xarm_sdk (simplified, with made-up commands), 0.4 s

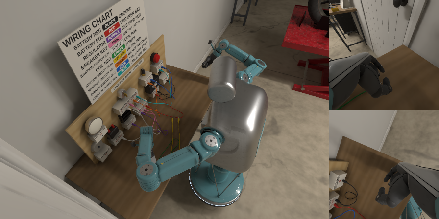R 392 -457 967, 44 80 -41, 9 -49 -87, 10, tips 17 29 107, 18 65 108, 7 43 74. L 381 413 885, 34 48 -81, 94 -23 25, 10, tips 17 -29 106, 18 -65 108, 7 -44 74. Base. Camera 15 678 1927, 35 -52 -78, -87 -49 -6
right.set_servo_cartesian([392.4, -457.3, 967.1, -115.4, -16.7, -21.3])
right.set_gripper_position(90)
right.move_thumb(17.5, 29.1, 106.5)
right.move_index(17.7, 65.1, 107.7)
right.move_middle(6.6, 43.2, 74.3)
left.set_servo_cartesian([380.7, 412.8, 884.9, 162.7, -32.1, 85.5])
left.set_gripper_position(89)
left.move_thumb(17.2, -29.4, 106.1)
left.move_index(17.6, -65.3, 107.8)
left.move_middle(6.5, -43.6, 73.8)
base.move(0.0, 0.0, 0.0)

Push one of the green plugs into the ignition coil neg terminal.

right.set_servo_cartesian([392.5, -457.5, 966.9, -115.3, -16.7, -21.3])
right.set_gripper_position(91)
right.move_thumb(18.1, 28.6, 106.1)
right.move_index(17.4, 65.5, 107.6)
right.move_middle(6.6, 43.3, 73.7)
left.set_servo_cartesian([365.3, 380.0, 842.2, 175.5, -34.0, 87.5])
left.set_gripper_position(91)
left.move_index(17.2, -65.6, 107.7)
left.move_middle(6.5, -43.6, 73.5)
